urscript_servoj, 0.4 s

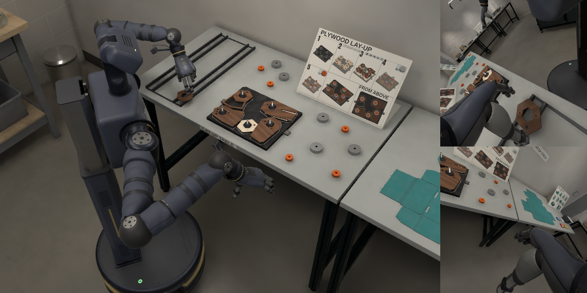R joints 82 107 -68 131 -95 66 -153, 381 -419 155, 0 0 -100, 100 0 0, 96, tips 15 -12 123, 21 106 124, 4 106 125, -13 107 122, -28 104 102. L joints 73 96 -76 127 121 -64 -57, 333 304 76, 1 -1 -100, -16 99 -1, 89, tips 15 6 124, 24 -98 126, 7 -99 125, -10 -40 66, -21 -39 60. Torso joints 626. Base. Camera 39 -1302 1351, 18 67 -72, 95 -31 -4
servoj([1.4363, 1.8668, -1.1836, 2.2821, -1.6533, 1.1574, -2.6654]) # right
rq_move(0) # right
set_thumb([0.015, -0.012, 0.123]) # right
set_index([0.021, 0.106, 0.124]) # right
set_middle([0.004, 0.106, 0.125]) # right
set_ring([-0.013, 0.107, 0.122]) # right
set_little([-0.028, 0.104, 0.102]) # right
servoj([1.2810, 1.6825, -1.3231, 2.2251, 2.1074, -1.1109, -1.0035]) # left
rq_move(18) # left
set_thumb([0.015, 0.006, 0.124]) # left
set_index([0.024, -0.098, 0.126]) # left
set_middle([0.007, -0.099, 0.125]) # left
set_ring([-0.010, -0.040, 0.066]) # left
set_little([-0.021, -0.039, 0.060]) # left
set_torso([0.626])
set_base([0.000, 0.000, 0.0000])

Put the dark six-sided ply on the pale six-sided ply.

servoj([1.4378, 1.8663, -1.1805, 2.2813, -1.6510, 1.1607, -2.6662]) # right
servoj([1.3168, 1.6836, -1.4066, 2.2228, 2.0888, -1.0938, -1.0337]) # left
rq_move(20) # left
set_thumb([0.015, 0.005, 0.124]) # left
set_index([0.024, -0.099, 0.126]) # left
set_torso([0.625])
set_base([0.000, 0.000, -0.0001])
